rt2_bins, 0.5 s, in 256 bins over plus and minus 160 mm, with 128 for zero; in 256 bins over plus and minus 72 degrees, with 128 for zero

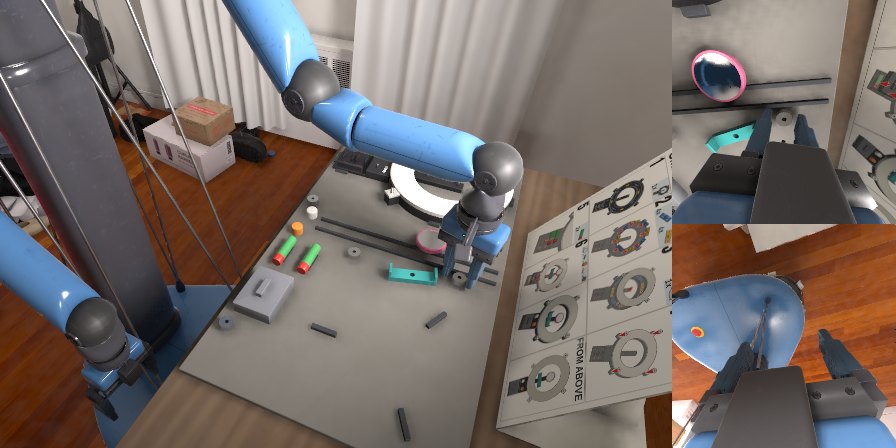R 136 -214 554, 0 0 -100, 0 -100 0, 94. L 621 156 795, 0 0 -100, 98 -18 0, 34. Base. Camera 658 -408 1393, -32 65 -69, 88 47 3

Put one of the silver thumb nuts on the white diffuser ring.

0 128 128 128 128 128 128 0 128 128 126 128 128 128 254 128 128 128
